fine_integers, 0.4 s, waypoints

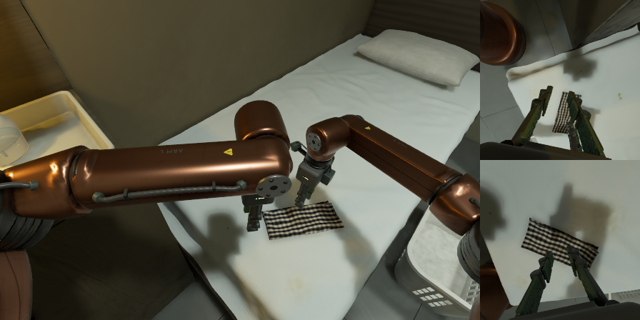R 823 -187 635, -1 0 -100, 77 -64 -1, 34. L 679 -14 778, 0 2 -100, 98 17 0, 38. Camera 405 3 1293, 66 2 -75, 3 -100 0
82303,-18748,63476,-28394,-13371,144,3410,67879,-1391,77804,-20102,-23952,-192,3753

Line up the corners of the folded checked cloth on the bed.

84871,-25406,61084,-23929,-20358,46,2962,67879,-1393,77820,-20100,-23948,-192,3753
